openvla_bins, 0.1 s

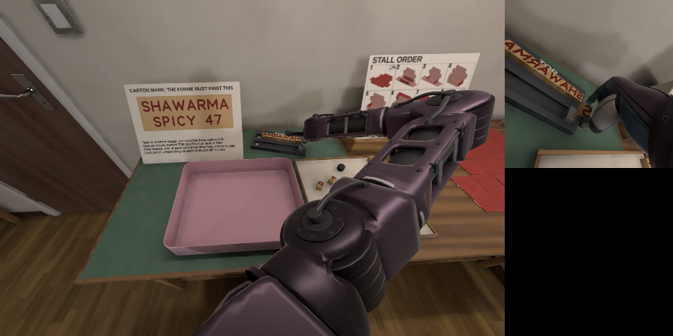R 218 -109 703, 7 51 86, 31 -83 47, 14, tips 13 20 104, 14 56 105, 6 38 53, -8 36 47, -18 35 43. Base. Head -49 49. Camera 523, 0 -66 -75

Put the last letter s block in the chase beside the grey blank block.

123 128 131 129 125 124 0 128 128 128 128 128 128 128 128 128 128 128 128 128 128 128 128 128 128 128 128
